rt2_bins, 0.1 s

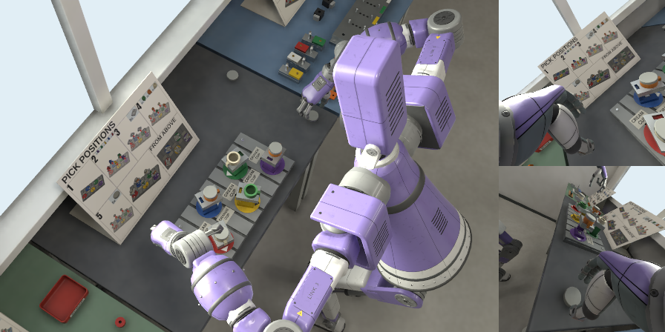R 353 -261 47, 0 0 -100, 41 91 0, 51, tips 15 14 124, 24 80 125, 6 80 125, -10 40 67. L 440 390 181, 0 0 -100, -99 17 0, 53, tips 15 -13 124, 24 -80 125, 6 -81 125, -10 -40 66. Base. Camera 32 742 1623, 22 -40 -89, -85 -52 2

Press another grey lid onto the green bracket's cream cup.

0 128 128 123 128 128 128 118 128 128 128 128 128 128 128 128 128 128 128 128 128 128 128 128 128 128 114 128 128 128 128 128 128 128 128 128 128 128 128 128 128 128
